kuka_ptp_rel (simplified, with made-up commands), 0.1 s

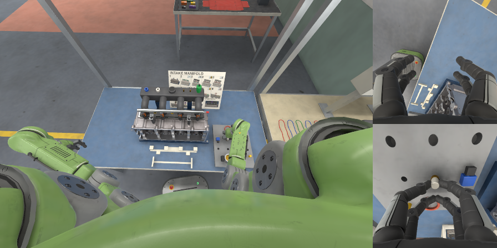R joints 29 -11 18 73 159 83 47, 404 -360 29, 17 -4 -99, 18 98 0, 9, tips 18 -12 146, 18 13 146, -18 6 145, -18 -4 145. L joints 52 -12 55 64 128 138 -93, 335 517 237, 0 -1 -100, 98 18 0, 84, tips 18 50 146, 18 -50 147, -18 -50 147, -18 50 147. Torso joints 828. Base. Camera 95 -8 934, 45 -6 -89, -14 -99 0

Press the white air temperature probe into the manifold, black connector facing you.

R: GRIP(0.0)
L: GRIP(84.3)
